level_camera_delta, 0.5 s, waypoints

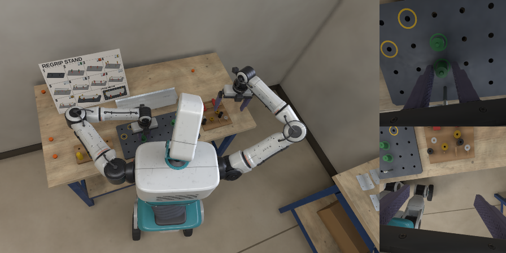R 357 1035 700, 0 100 0, 100 0 8, 128. L -66 1304 633, -3 100 1, 93 2 37, 36. Base. Camera 1328, 13 87 48, 99 -15 0

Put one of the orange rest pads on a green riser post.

R500500500 L488443496 B500500500
